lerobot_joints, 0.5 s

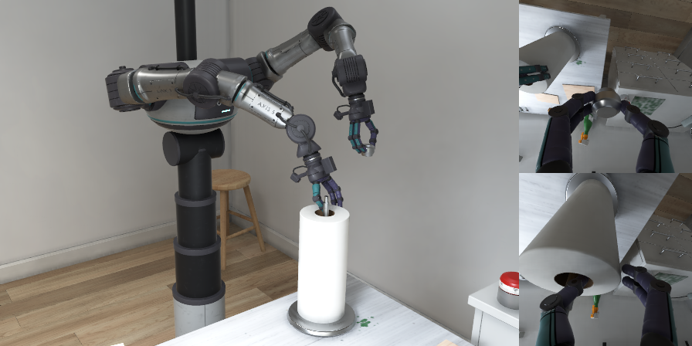R joints 105 -21 28 46 -44 -37 -57, 484 52 997, 46 11 -88, -32 94 -5, 35, tips 0 -23 96, 8 22 96, -8 23 97. L joints 133 31 35 91 115 51 135, 433 198 1091, 34 2 -94, -6 100 0, 24, tips 0 19 95, 8 -16 97, -8 -16 97. Torso joints 414. Camera 1269 -686 1422, -77 55 -31, 58 82 0
{"right_j1.pos": 105.5, "right_j2.pos": -20.5, "right_j3.pos": 27.6, "right_j4.pos": 46.3, "right_j5.pos": -44.1, "right_j6.pos": -37.3, "right_j7.pos": -57.3, "right_grip.pos": 42, "right_thumb_x.pos": 0.0, "right_thumb_y.pos": -23.4, "right_thumb_z.pos": 96.2, "right_index_x.pos": 7.6, "right_index_y.pos": 22.4, "right_index_z.pos": 96.4, "right_middle_x.pos": -7.6, "right_middle_y.pos": 22.5, "right_middle_z.pos": 96.6, "left_j1.pos": 133.5, "left_j2.pos": 30.6, "left_j3.pos": 34.9, "left_j4.pos": 91.2, "left_j5.pos": 114.9, "left_j6.pos": 50.8, "left_j7.pos": 134.6, "left_grip.pos": 29, "left_thumb_x.pos": 0.0, "left_thumb_y.pos": 19.5, "left_thumb_z.pos": 95.5, "left_index_x.pos": 7.6, "left_index_y.pos": -15.5, "left_index_z.pos": 97.0, "left_middle_x.pos": -7.6, "left_middle_y.pos": -16.1, "left_middle_z.pos": 97.3, "t1.pos": 414.5}

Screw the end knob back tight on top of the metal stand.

{"right_j1.pos": 125.2, "right_j2.pos": -9.5, "right_j3.pos": 34.4, "right_j4.pos": 68.7, "right_j5.pos": -46.7, "right_j6.pos": -38.3, "right_j7.pos": -55.4, "right_grip.pos": 42, "right_thumb_x.pos": 0.0, "right_thumb_y.pos": -23.4, "right_thumb_z.pos": 96.3, "right_index_x.pos": 7.6, "right_index_y.pos": 22.6, "right_index_z.pos": 96.5, "right_middle_x.pos": -7.6, "right_middle_y.pos": 22.7, "right_middle_z.pos": 96.6, "left_j1.pos": 132.8, "left_j2.pos": 29.2, "left_j3.pos": 35.6, "left_j4.pos": 90.2, "left_j5.pos": 115.4, "left_j6.pos": 51.0, "left_j7.pos": 135.1, "left_grip.pos": 11, "left_thumb_x.pos": 0.0, "left_thumb_y.pos": 3.5, "left_thumb_z.pos": 90.5, "left_index_x.pos": 7.6, "left_index_y.pos": 0.5, "left_index_z.pos": 91.0, "left_middle_x.pos": -7.6, "left_middle_y.pos": -1.9, "left_middle_z.pos": 92.2, "t1.pos": 414.4}
